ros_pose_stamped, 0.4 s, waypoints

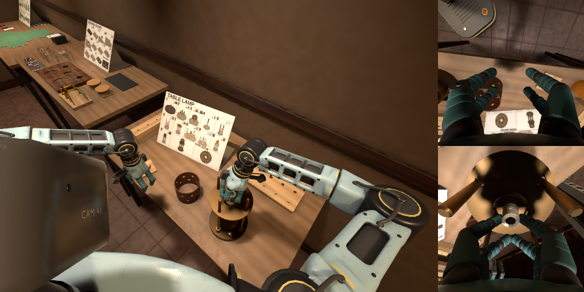R 416 -168 238, -2 27 -96, -100 -7 0, 20, tips 19 -19 130, 19 18 131, -19 7 127, -19 -6 126. L 478 157 195, 1 2 -100, 54 84 2, 45, tips 19 31 131, 19 -30 131, -19 -31 131, -19 31 131. Base. Camera 55 -135 857, 69 0 -72, 2 -100 2
right_pose: {position: {x: 0.4160, y: -0.1680, z: 0.2382}, orientation: {x: -0.727, y: 0.674, z: 0.098, w: 0.092}}
right_gripper: {position: 0.0203}
right_thumb: {thumb_x: 0.0185, thumb_y: -0.0186, thumb_z: 0.1299}
right_index: {index_x: 0.0186, index_y: 0.0179, index_z: 0.1309}
right_middle: {middle_x: -0.0186, middle_y: 0.0067, middle_z: 0.1266}
right_ring: {ring_x: -0.0186, ring_y: -0.0056, ring_z: 0.1264}
left_pose: {position: {x: 0.4782, y: 0.1570, z: 0.1950}, orientation: {x: 0.281, y: 0.960, z: 0.011, w: 0.004}}
left_gripper: {position: 0.0454}
left_thumb: {thumb_x: 0.0189, thumb_y: 0.0312, thumb_z: 0.1311}
left_index: {index_x: 0.0186, index_y: -0.0305, index_z: 0.1307}
left_middle: {middle_x: -0.0186, middle_y: -0.0309, middle_z: 0.1313}
left_ring: {ring_x: -0.0186, ring_y: 0.0305, ring_z: 0.1311}
base: {forward: 0.0000, left: 0.0000, turn_left: 0.000}

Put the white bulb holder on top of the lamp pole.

right_pose: {position: {x: 0.4323, y: -0.1743, z: 0.2376}, orientation: {x: -0.301, y: 0.943, z: 0.040, w: 0.133}}
right_gripper: {position: 0.0052}
right_thumb: {thumb_x: 0.0187, thumb_y: -0.0077, thumb_z: 0.1260}
right_index: {index_x: 0.0186, index_y: -0.0003, index_z: 0.1233}
right_middle: {middle_x: -0.0186, middle_y: 0.0013, middle_z: 0.1236}
right_ring: {ring_x: -0.0186, ring_y: -0.0004, ring_z: 0.1233}
left_pose: {position: {x: 0.4786, y: 0.1568, z: 0.1947}, orientation: {x: 0.281, y: 0.960, z: 0.011, w: 0.004}}
left_gripper: {position: 0.0456}
left_thumb: {thumb_x: 0.0189, thumb_y: 0.0303, thumb_z: 0.1313}
left_index: {index_x: 0.0186, index_y: -0.0302, index_z: 0.1307}
left_middle: {middle_x: -0.0186, middle_y: -0.0303, middle_z: 0.1314}
left_ring: {ring_x: -0.0186, ring_y: 0.0309, ring_z: 0.1312}
base: {forward: 0.0002, left: 0.0000, turn_left: 0.000}
